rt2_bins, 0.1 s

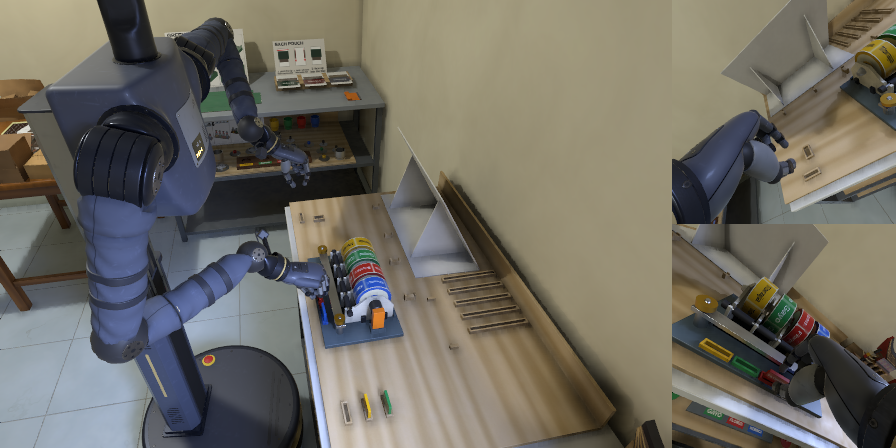R 347 -25 64, 24 3 -97, 96 10 24, 7, tips 15 31 124, 15 63 125, 7 44 67, -10 41 60, -22 41 54. L 299 331 175, 9 2 -100, -99 -13 -9, 9, tips 15 -30 124, 15 -64 126, 6 -44 74, -10 -40 66, -22 -39 60. Base. Camera 358 -786 891, 4 78 -62, 100 -5 -1

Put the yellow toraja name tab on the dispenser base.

0 128 128 130 128 128 128 233 128 128 128 128 128 128 128 128 130 128 128 130 128 128 130 128 128 128 128 128 128 232 128 128 128 128 128 128 128 128 128 128 128 128 128 128 128 128 128 128
